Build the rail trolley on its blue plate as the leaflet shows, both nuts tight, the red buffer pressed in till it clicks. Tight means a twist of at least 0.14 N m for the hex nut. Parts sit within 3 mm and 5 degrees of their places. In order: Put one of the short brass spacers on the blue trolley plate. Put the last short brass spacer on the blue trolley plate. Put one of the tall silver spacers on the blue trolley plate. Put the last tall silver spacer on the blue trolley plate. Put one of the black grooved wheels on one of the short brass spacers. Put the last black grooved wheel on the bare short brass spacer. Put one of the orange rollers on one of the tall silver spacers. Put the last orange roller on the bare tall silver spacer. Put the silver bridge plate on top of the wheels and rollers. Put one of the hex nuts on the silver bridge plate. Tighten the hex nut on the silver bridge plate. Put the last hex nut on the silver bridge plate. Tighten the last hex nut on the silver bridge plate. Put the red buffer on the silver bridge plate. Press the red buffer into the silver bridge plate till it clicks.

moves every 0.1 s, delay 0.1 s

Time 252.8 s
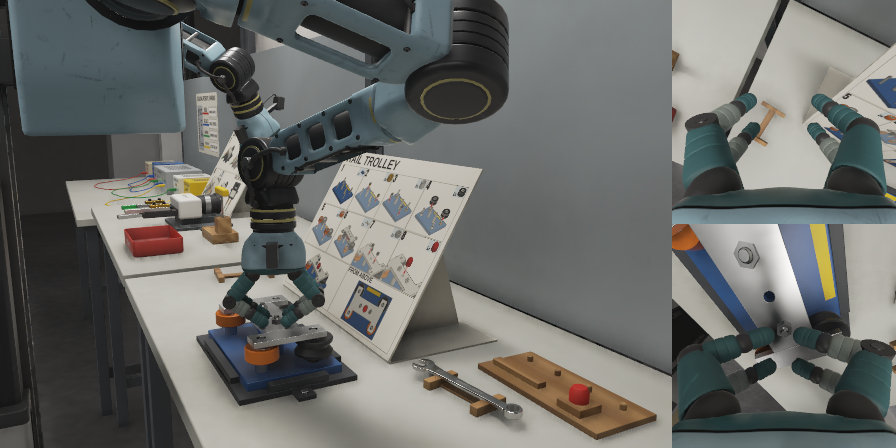C511 R480573439501600491600500505016t519484609i519516609m481515609r481484609e527490391 L470533558530588535576500434056t519536631i519464631m481464631r481536631e385449539

hold
Rt500505500i500495501m500495501r500505501
hold
Rt500505499i500495500m500495500r500505500
Rt500505500i500495500m500495500r500505500
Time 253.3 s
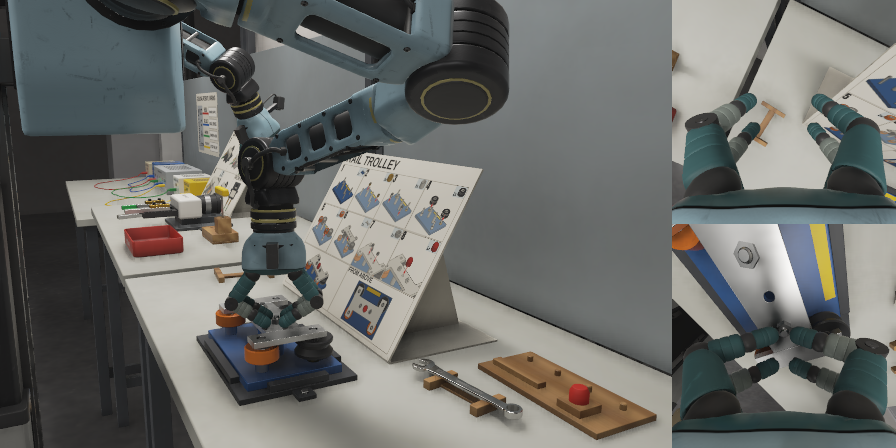C511 R480573439501600491600500504008t519488609i519512609m481512609r481488609e527490391 L470533558530588535576500434056t519536631i519464631m481464631r481536631e385449539

Rt500501500i500500499m500495500r500505500
Rt500499500m500495500r500505500
R500500498t500502498i500497498m500498498r500502498
Rt500504498i500494497m500496496r500504496
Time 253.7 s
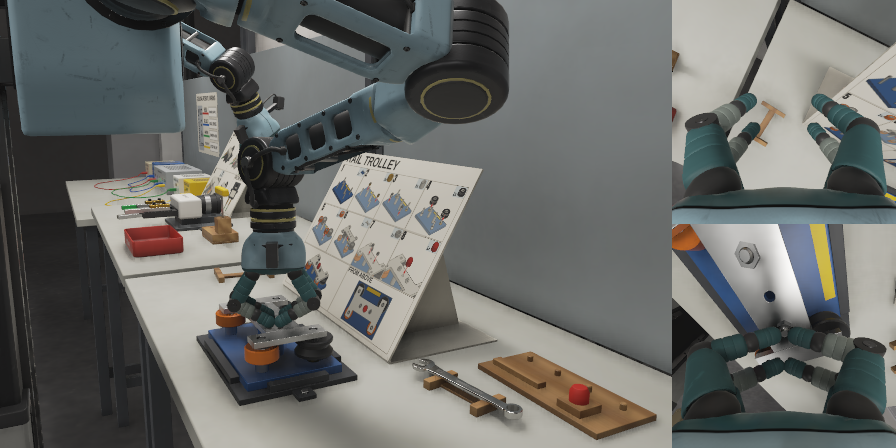C511 R480573439501600491600500504005t519490609i519511608m481507609r481493609e527490391 L470533558530588535576500434056t519536631i519464631m481464631r481536631e385449539

Ri500495498m500497497r500503497
Ri500495498
Rt500504498i500494497m500497498r500503498
Rt500504497i500493496m500496497r500504497
Rt500505497i500493495
hold
R499501499500506500500t500506496i500492494m500495496r500505496
R496501499500522500500
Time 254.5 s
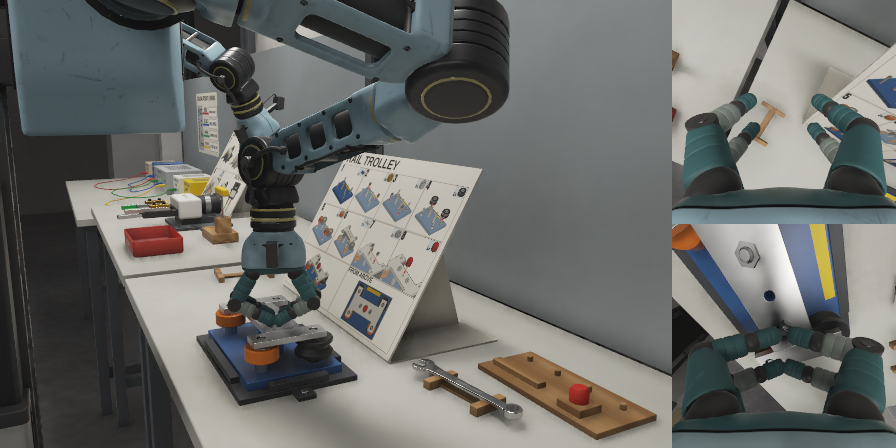C511 R480573439501600491600500503003t519491609i519510609m481506607r481494607e527490391 L470533558530588535576500434056t519536631i519464631m481464631r481536631e385449539

R493501500500540500500i500490493m500494495r500506495
R491501502500557500500
R490501504500568500500t500507495i500489492m500493495r500507495
R490501507500574500500
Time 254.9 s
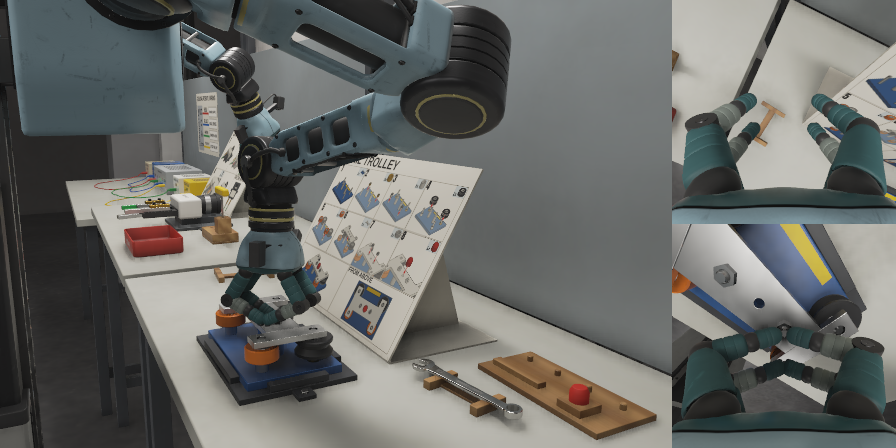C511 R478573440496600491592500460003t519491609i519510609m481506607r481494607e526494389 L470533558530588535576500434056t519536631i519464631m481464631r481536631e385449539

R492500509500576500500t500508494i500488491m500492494r500508494
R494500510500576500500
R497500511500573500500t500509493i500487490m500491493r500509493
R499501510500567500500
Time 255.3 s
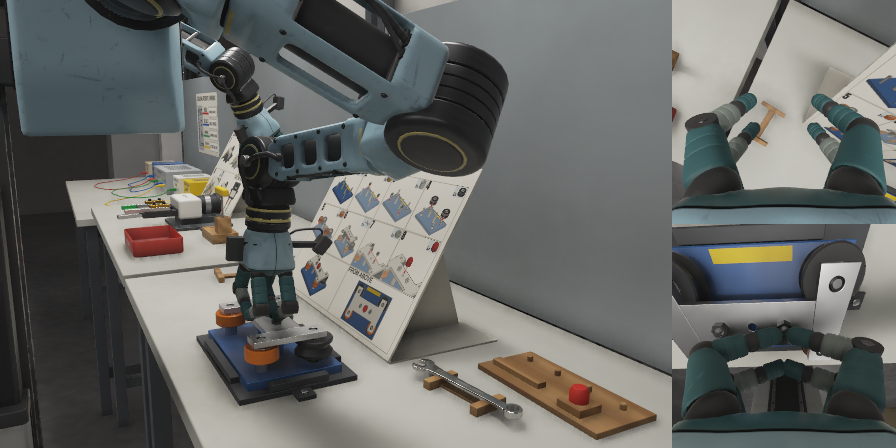C511 R474573443491600498520499402003t519491609i519510609m481505607r481495607e522504383 L470533558530589535576500434056t519536631i519464631m481464631r481536631e385449539

R500501508500554500500i500486488m500490492r500510492
R501501504501534500500
Rt500510492i500485488r500511492
Ri500485487m500489491r500511491
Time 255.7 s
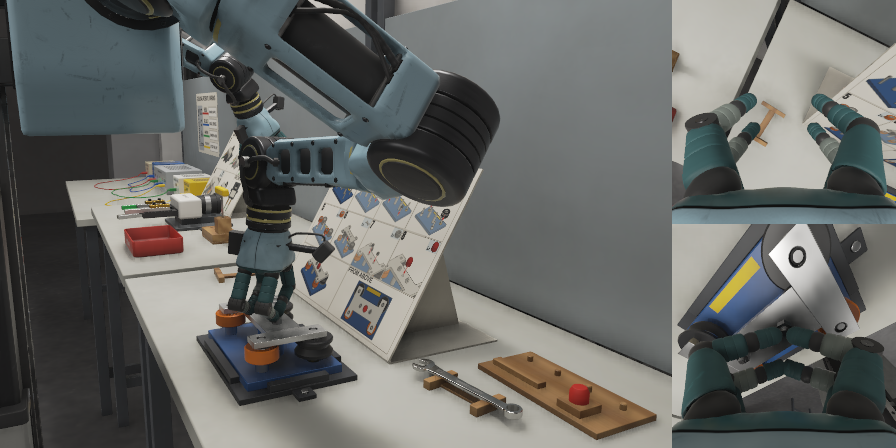C511 R474573446491600502473500404003t519491609i519510609m481505607r481495607e520508381 L470533558530588535576500434056t519536631i519464631m481464631r481536631e385449539

hold
Rt500511491i500484486m500488490r500512490
R500501499500500500500
R500501500500507500500t500512490i500483485m500487489r500513489
R501501502500517500500
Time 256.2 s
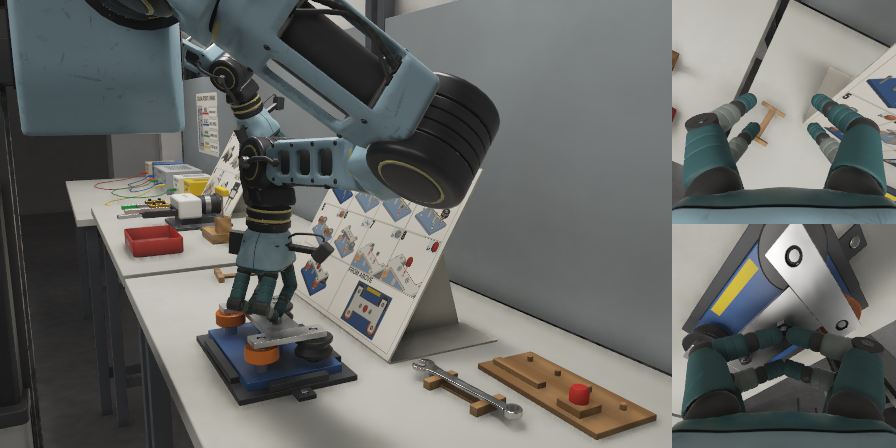C511 R474573446491600502471500404003t519491609i519510609m481505607r481495607e520508381 L470533558530588535576500434056t519536631i519464631m481464631r481536631e385449539

R502501503500529500500t500513489i500482483m500486487r500514487
R503501504500537500500
R504501504500538500500
R504501503501535500500t500513488i500481482m500485486r500515486
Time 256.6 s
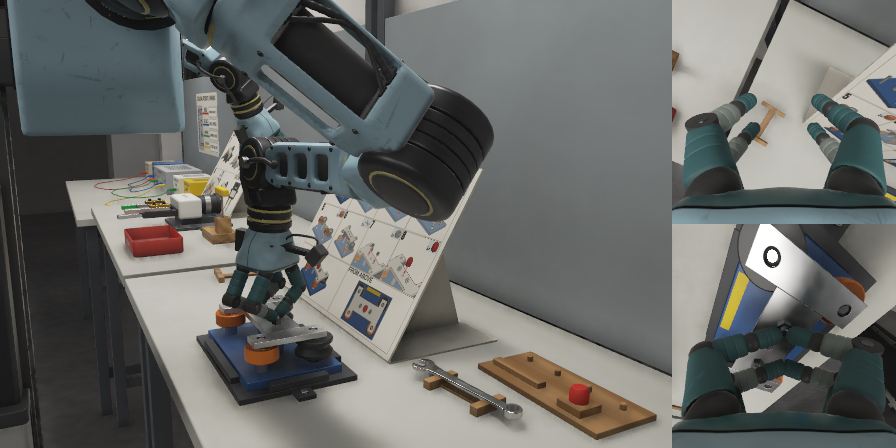C511 R475573448493600505442500419003t519491609i519510609m481505607r481495607e518511380 L470533558530589535576500434056t519536631i519464631m481464631r481536631e385449539

R503501501501525500500t500514488i500480481
Rt500514487i500480480m500484485r500516485
hold
Rt500515487i500479479m500484484r500516484
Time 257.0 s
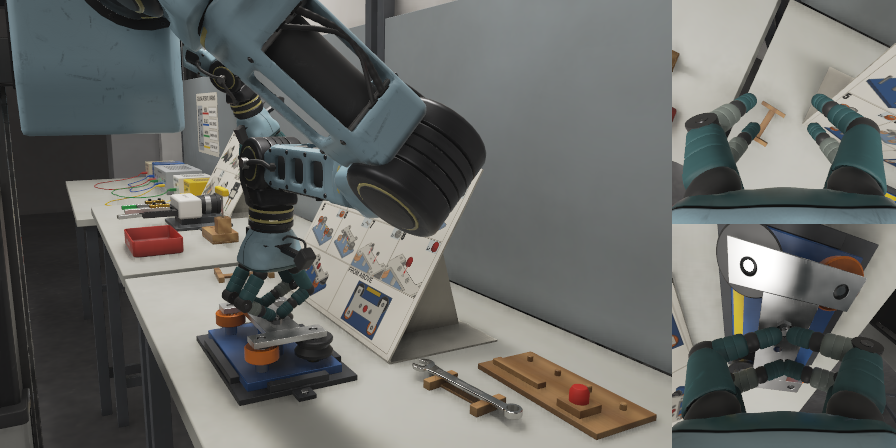C511 R476573449494600507422500437003t519491609i519510609m481505606r481495607e516514378 L470533558530588535576500434056t519536631i519464631m481464631r481536631e385449539

hold
R500501498500500500500t500515486i500478478m500483483r500517483
R500501498500502500500
R501501499500508500500
R502501499500513500500
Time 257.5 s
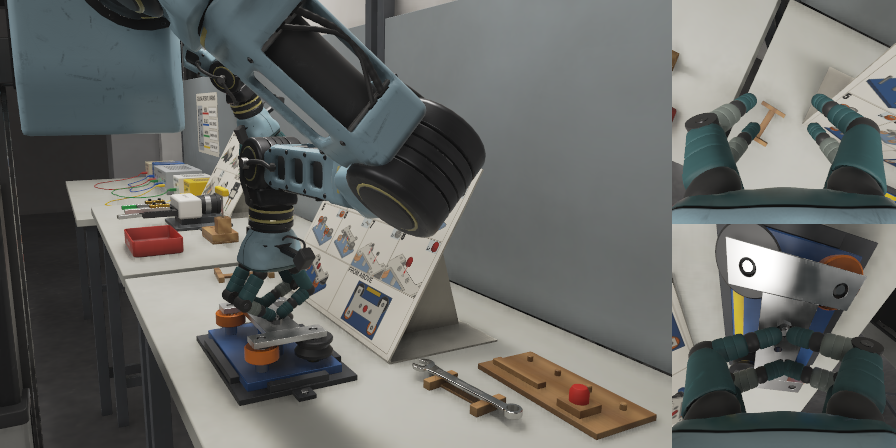C511 R476573449494600507421500439003t519491609i519510609m481505606r481495607e516514378 L470533558530588535576500434056t519536631i519464631m481464631r481536631e385449539

R502501499500517500500
R502501499501516500500
hold
hold
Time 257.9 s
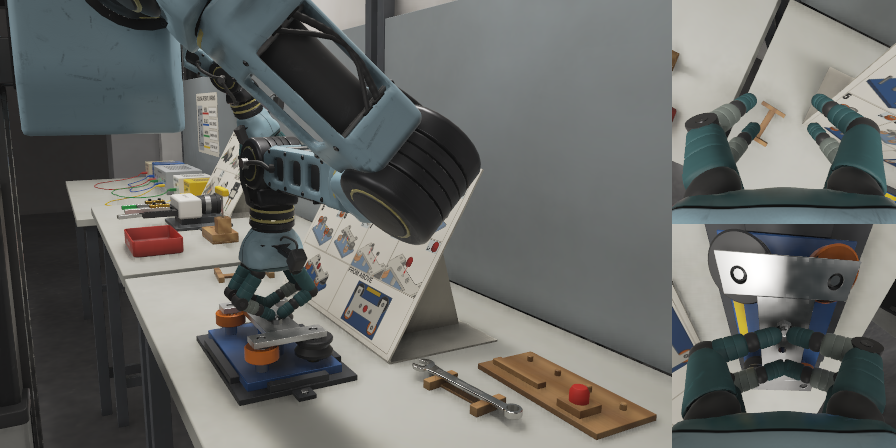C511 R477573450496600508412500453003t519491609i519510609m481505606r481495607e515515377 L470533558530589535576500434056t519536631i519464631m481464631r481536631e385449539

R500501498500502500500
hold
hold
R500500499
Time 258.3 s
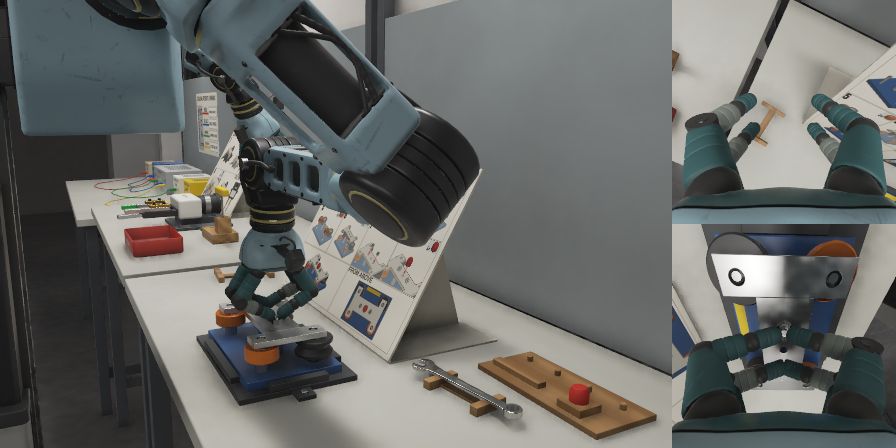C511 R477573450496600508411500455003t519491609i519510609m481505606r481495607e514516377 L470533558530588535576500434056t519536631i519464631m481464631r481536631e385449539

hold
hold
hold
R500500499500500500500
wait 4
Rt500509493i500486489m500490491r500510491
Rt500501499i500499499m500499499r500501499
Rt500498500i500502500m500502500r500498500
Rt500496500i500504500m500504500r500496500
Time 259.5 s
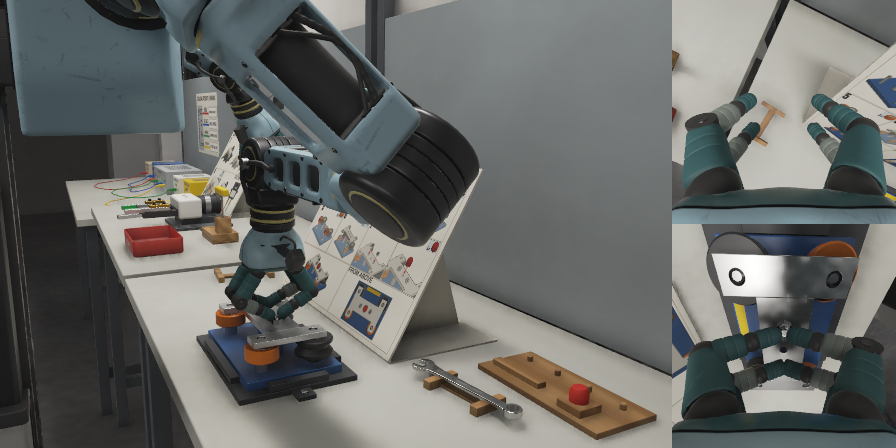C511 R477573450496600508411500455004t519491609i519510609m481506607r481494607e514515377 L470533558530588535576500434056t519536631i519464631m481464631r481536631e386449539

Rt500490500i500509500m500510500r500490500
Rt500492500i500510500m500510501r500491501
Rt500495500i500505500r500492502
Rt500499500i500501500m500504501
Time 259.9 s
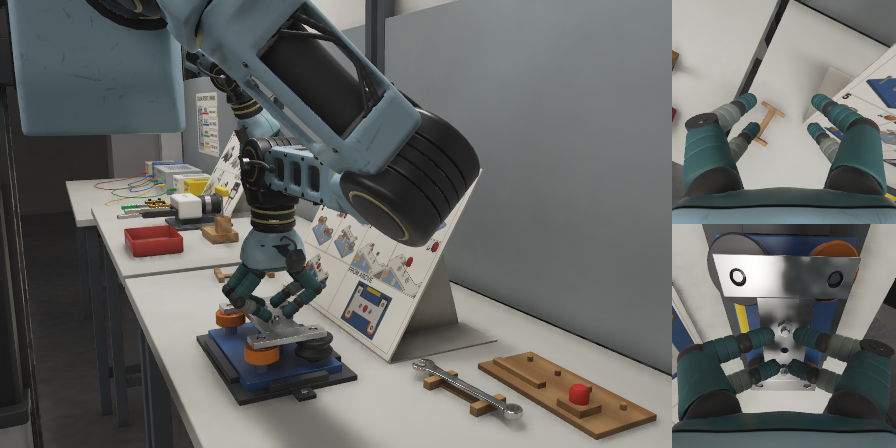C511 R477573450496600508411500455021t519482609i519519609m481515608r481486608e514516377 L470533558530589535576500434056t519536631i519464631m481464631r481536631e385449539

Rm500502501
hold
R499498498m500501501r500499500
R499495498
R499487498
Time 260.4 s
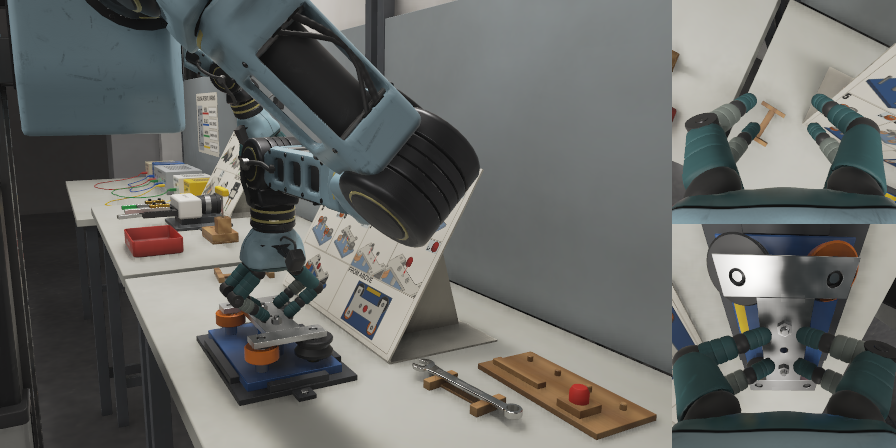C511 R477573450496600508411500455021t519482609i519518609m481517609r481483609e514516377 L470533558530588535576500434056t519536631i519464631m481464631r481536631e385449539

R500477498
R500467498
R500460498
R499461498
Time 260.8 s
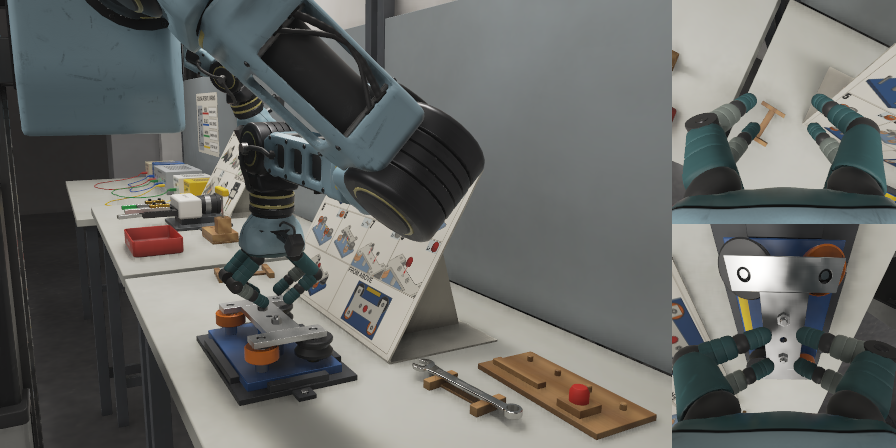C511 R477567449496600508411500455021t519482609i519518609m481518609r481482609e516514377 L470533558530588535576500434056t519536631i519464631m481464631r481536631e385449539

R499469499500500500500
R499480499
R499490499
hold
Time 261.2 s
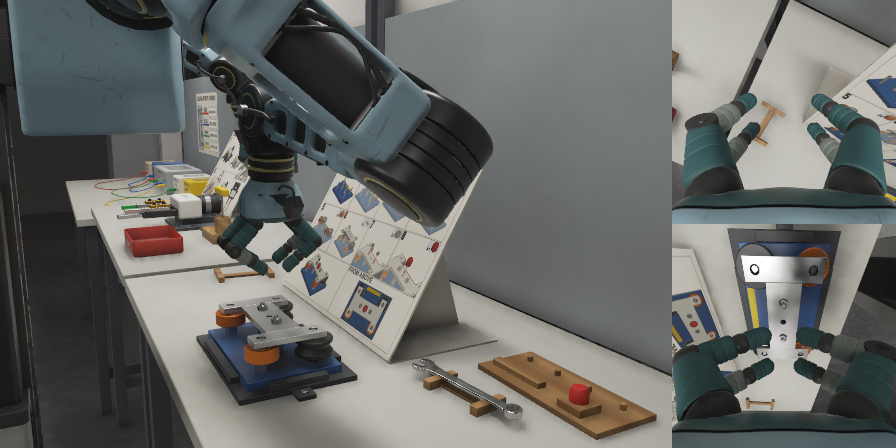C511 R477556449496600508411500455021t519482609i519518609m481518609r481482609e518512379 L470533558530588535576500434056t519536631i519464631m481464631r481536631e385449539

hold
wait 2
Rt500496506i500504506m500505506r500495506
Rt500483518i500518518m500519518r500482518
Rt500467522i500535522m500536522r500464522
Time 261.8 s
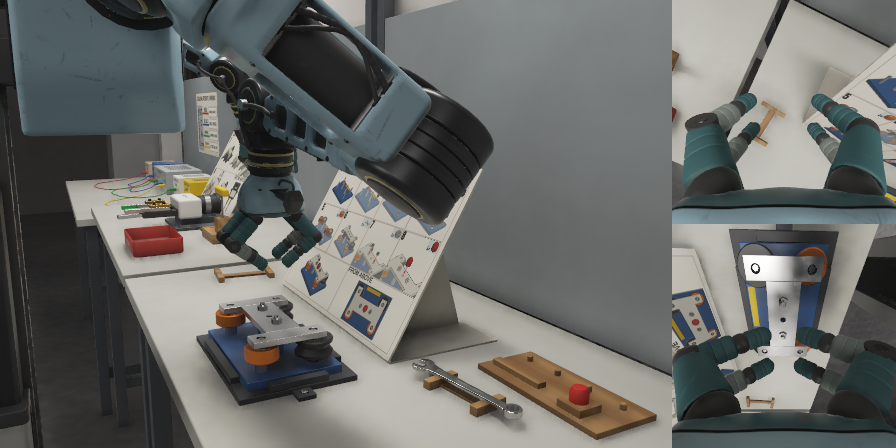C511 R477555449496600508411500455022t519481610i519519610m481518610r481481610e518511380 L470533558530588535576500434056t519536631i519464631m481464631r481536631e385449539

Rt500462515i500542516m500542516r500458516
Rt500470505i500529507m500529507r500471507
Rt500483500i500518500m500518500r500482500
Rt500493499m500507499r500493499
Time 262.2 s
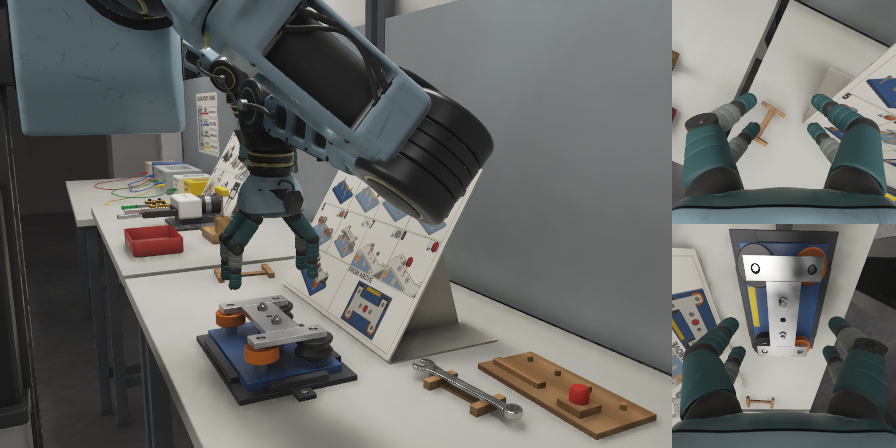C511 R477555449496600508411500455102t519441632i519559632m481559632r481441632e518511380 L470533558530588535576500434056t519536631i519464631m481464631r481536631e385449539

hold
R500499498t500504500i500496500m500496500r500504500
R505497497499497499500t500512500i500488500m500488500r500512500
R512494494498493499500
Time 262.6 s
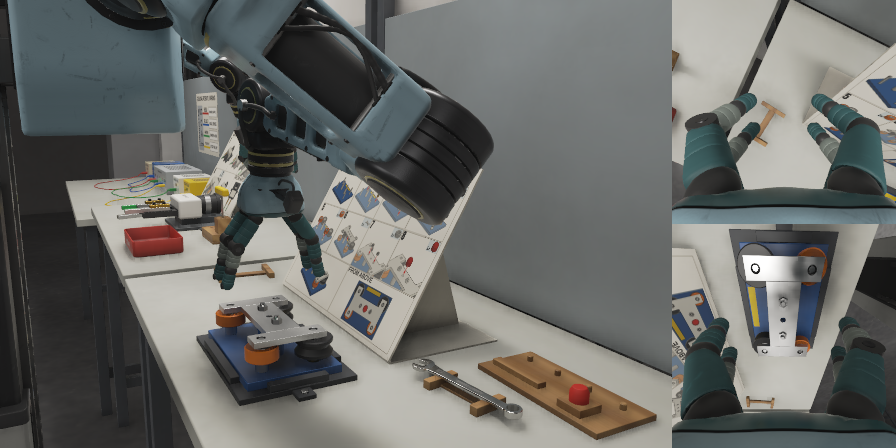C511 R477555449496600508411500455111t519436632i519564632m481563632r481437632e518511380 L470533558530588535576500434056t519536631i519464631m481464631r481536631e385449539

R527495489496485497500t500510499i500490499m500490499r500510499
R542498483494478496500t500510499i500490499m500490499r500510499
R555502479492472493500t500511500i500489500m500489500r500511500
R561505476491469492500t500512500i500488500m500489500r500512500
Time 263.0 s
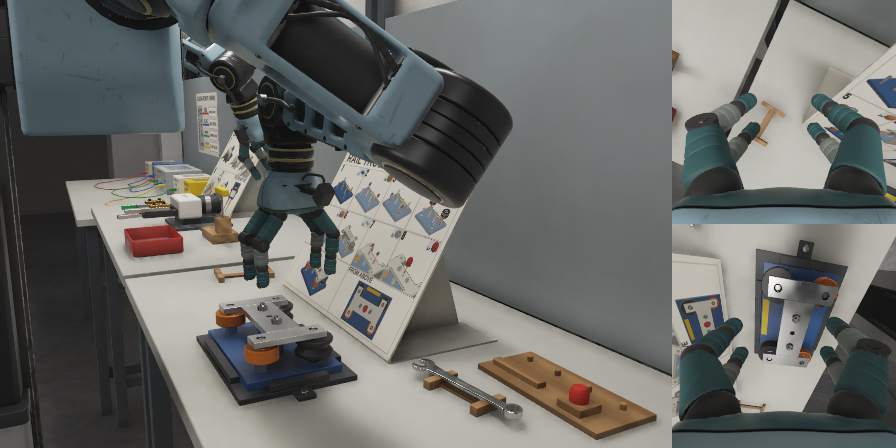C511 R489554445499600501423500437079t519453631i519548631m481548631r481452631e522505375 L470533558530588535576500434056t519536631i519464631m481464631r481536631e385449539

R564507474492468491500t500513500i500488500m500488500r500512500
R565507472492467490500t500512500i500488500m500489500r500512500
R566506472494467489500t500512500i500488500m500488500r500512500
R567505472494466488500t500512500i500488500m500488500r500512500
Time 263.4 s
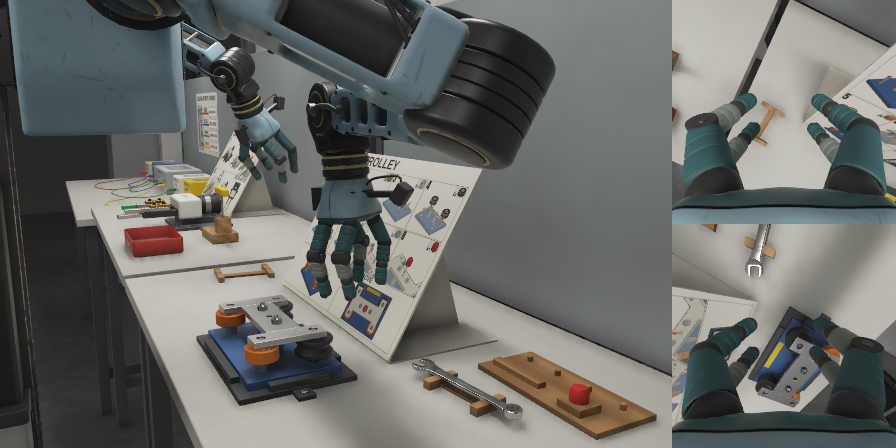C511 R508556437509599494447500415054t519466631i519536631m481537631r481464631e526499368 L470533558530589535576500434056t519536631i519464631m481464631r481536631e385449539

R568505473496467488500t500505500i500489500m500489500r500511500
R568507473497466487500t500505500i500495500m500495500r500505500
R568507473498467487500t500501500
R568506472499466487500t500507499i500493498m500492498r500507498
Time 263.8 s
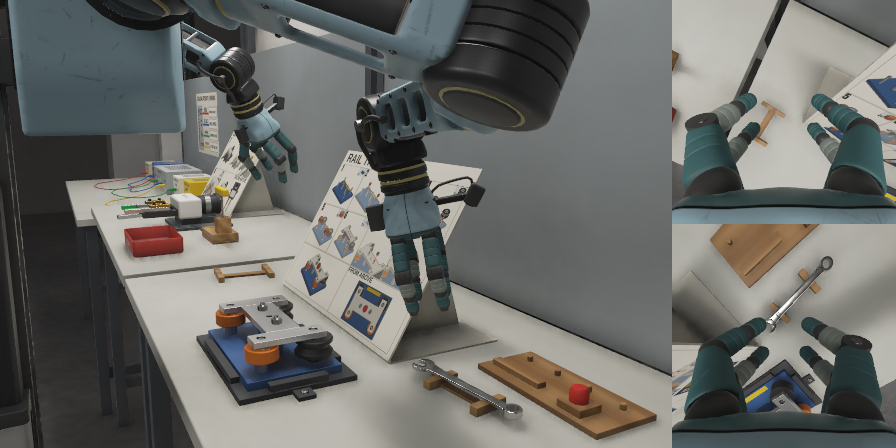C511 R534559427526597497488500401035t519475631i519526631m481526631r481474631e527490354 L470533558530588535576500434056t519536631i519464631m481464631r481536631e385448539

R567506470500467487500t500501500i500498500m500497500r500502500
R565508469502466487500t500504499i500492498m500492498r500507498
R564509470503467487500t500498500i500501500m500501500r500499500
R562511471504467487500
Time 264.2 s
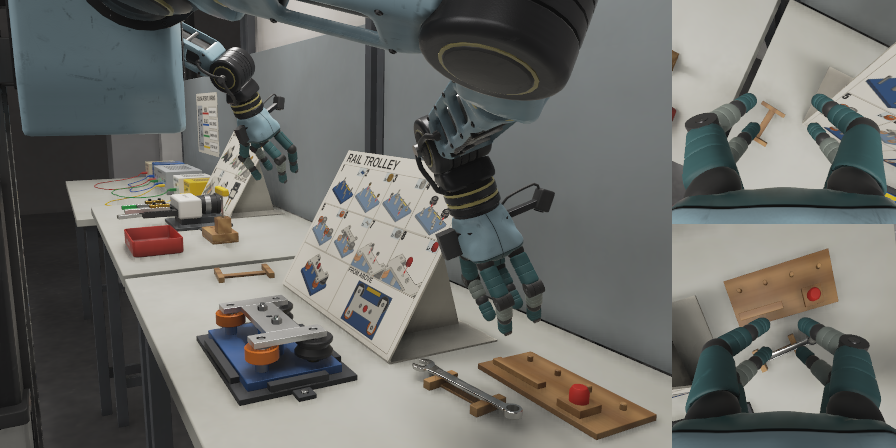C511 R556561417538592510526500403026t519479630i519520630m481520630r481479630e523485341 L470533558530588535576500434056t519536631i519464631m481464631r481536631e385448539

R553514475505471489500i500503501m500503501r500497501
R541518480505477491500
R525520487504485495500
R511520495
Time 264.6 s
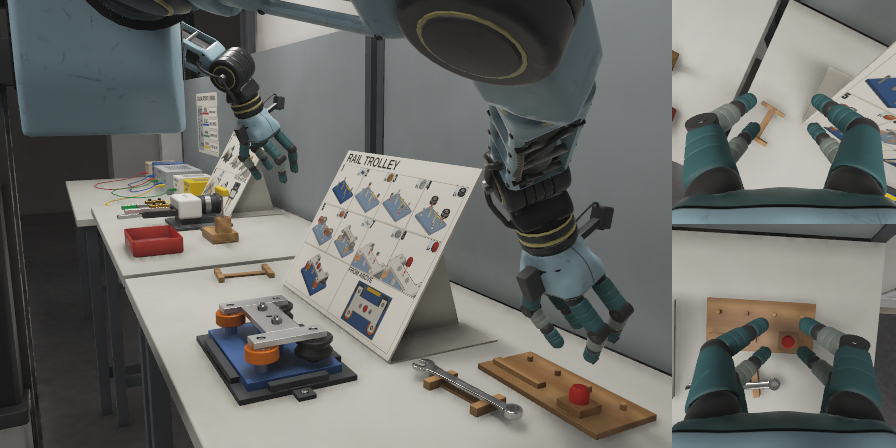C511 R572567410542587525552499415031t519477631i519523631m481523631r481477631e520484335 L470532558530588535576500434056t519536631i519464631m481464631r481536631e385448539

R503515499
hold
R498503500500500499500
hold
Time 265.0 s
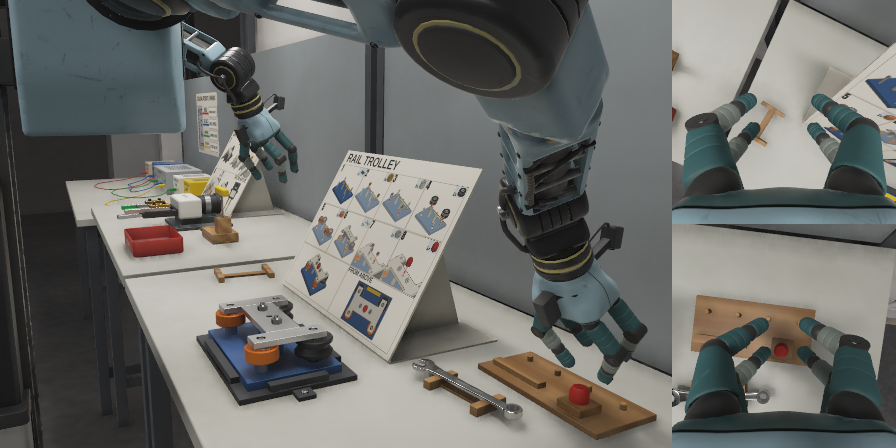C511 R573570410542587527554500416031t519477631i519524631m481523631r481476631e520485336 L470533558530588535576500434056t519536631i519464631m481464631r481536631e385448539

hold
hold
R499504501
R498508502e504501507
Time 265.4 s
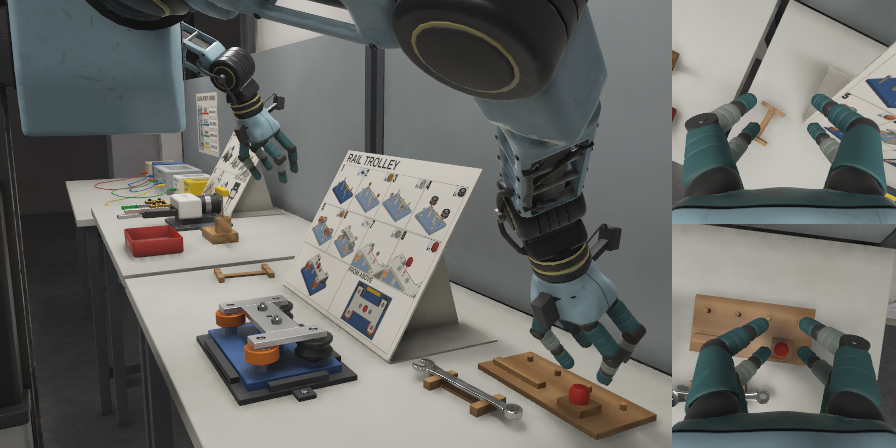C511 R573571410542587527554499416031t519477631i519524631m481523631r481476631e520485336 L470532558530588535576500434056t519536631i519464631m481464631r481536631e385448539

R498514503
R498517502
R498517502
R498513500
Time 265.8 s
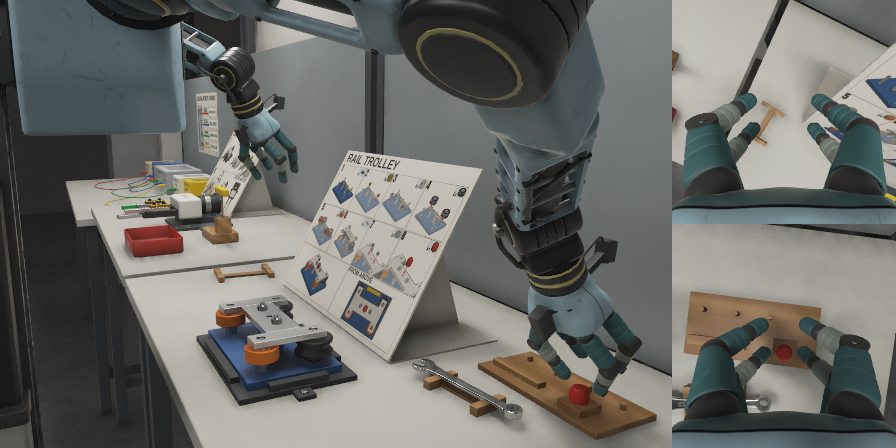C511 R572575411542587527554499416031t519477631i519524631m481523631r481476631e521486338 L470533558530588535576500434056t519536631i519464631m481464631r481536631e385448539

R499507500
hold
hold
hold
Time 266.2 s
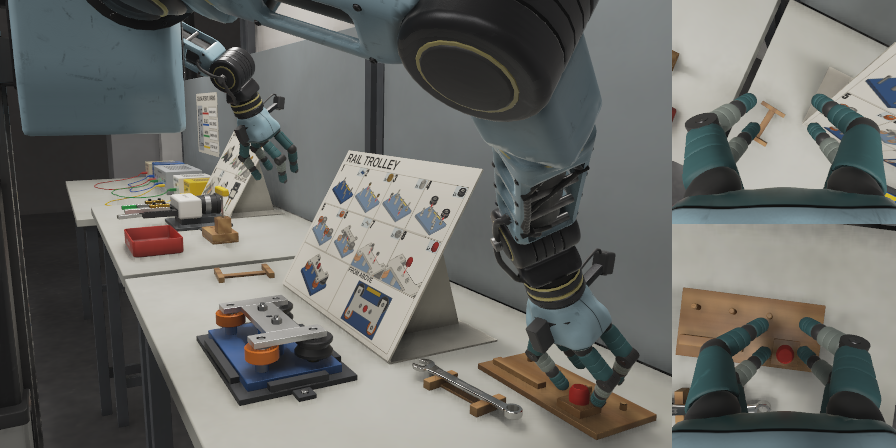C511 R572578412542587527554499416031t519477631i519524631m481523631r481476631e521488339 L470532558530588535576500434056t519536631i519464631m481464631r481536631e385448539

R499500499t500504500i500495500m500495500r500505500
R499500498
Rt500504500i500495500m500495500r500505500
Rt500504500i500495500m500495500r500505500
Rt500504500i500495500m500495500r500505500
Rt500504500i500495500m500498500r500502500
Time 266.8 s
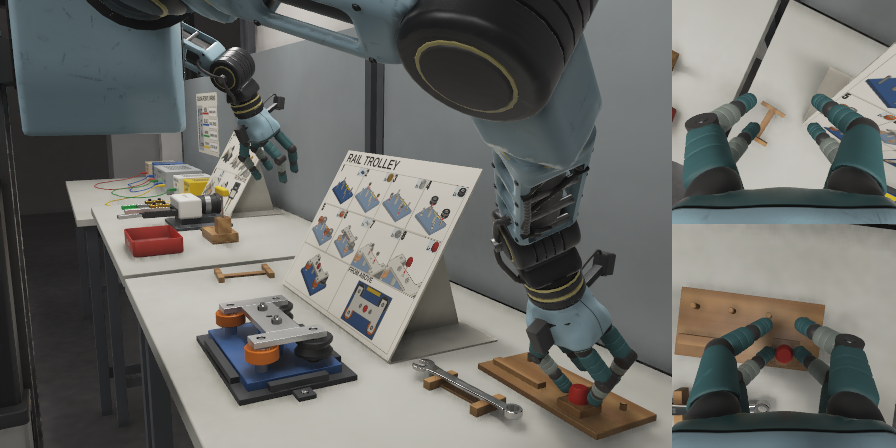C511 R572578411542587527554499416021t519481631i519518631m481518631r481482631e521488339 L470533558530588535576500434056t519536631i519464631m481464631r481536631e385448539

Rt500504501i500495500m500500499r500499500
Rt500504500i500495500m500500499
Rt500505500i500495500
Rt500505500i500495500
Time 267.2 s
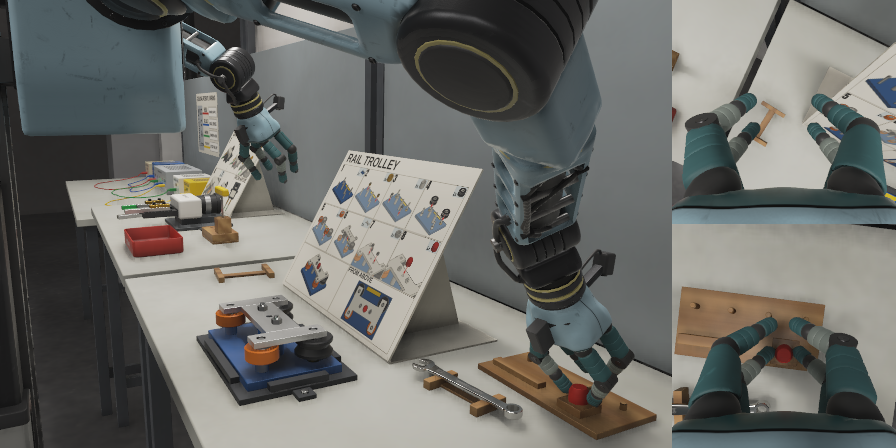C511 R572578411542587527554499416009t519487631i519512631m481518631r481481631e521488339 L470533558530588535576500434056t519536631i519464631m481464631r481536631e385448539

Rt500505500i500495500r500501500
Rt500505500i500495500
Ri500498500
Rt500503498i500495497m500494498r500507497
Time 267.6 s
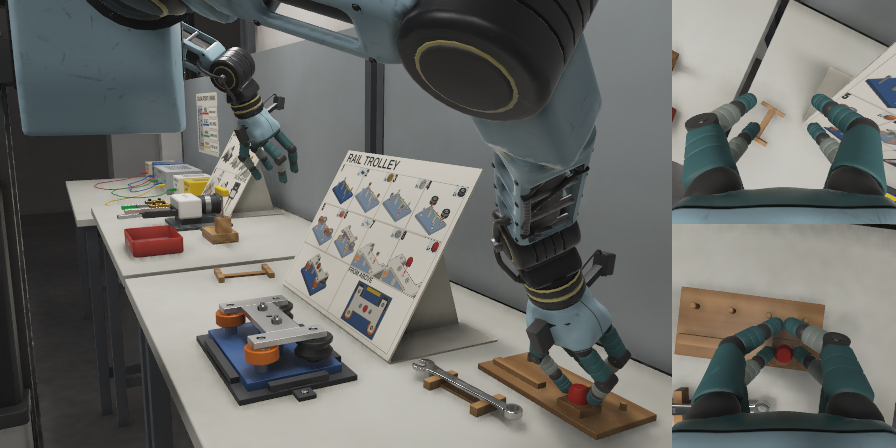C511 R572578411542587527554499416000t519493631i519507631m481518631r481481631e521488339 L470533558530588535576500434056t519536631i519464631m481464631r481536631e385448539

Rt500507495i500487493m500486495r500515494
Rt500512493i500480488m500479491r500522490
Ri500480488m500478490r500522490
Ri500481489
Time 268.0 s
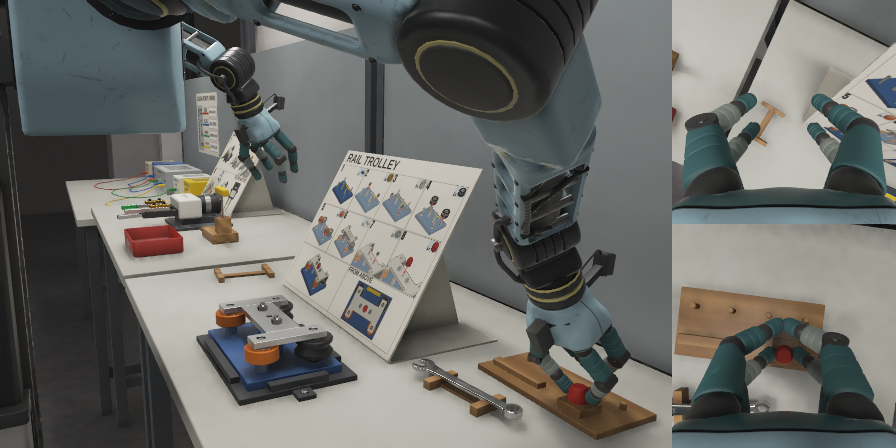C511 R572578411542587527554499416000t519494630i519505630m481516630r481484630e521488339 L470533558530588535576500434056t519536631i519464631m481464631r481536631e385448539

Rm500479491r500521491
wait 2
R498494499
R498489499
R496481500500499500500
R492476503500497500500
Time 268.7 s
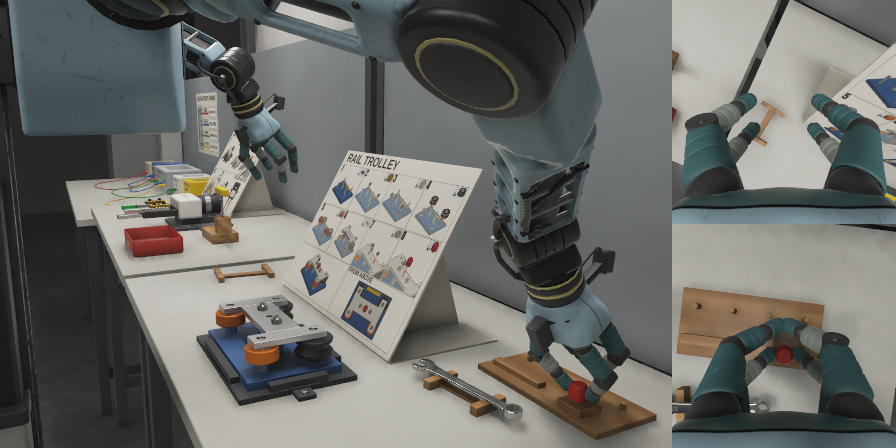C511 R572577411542587526554499416000t519494630i519505630m481516630r481484630e521488339 L470533558530588535576500434056t519536631i519464631m481464631r481536631e385448539

R479475508500493500500
R463479515500488500500
R450483520500484500500
R442485523501482500500
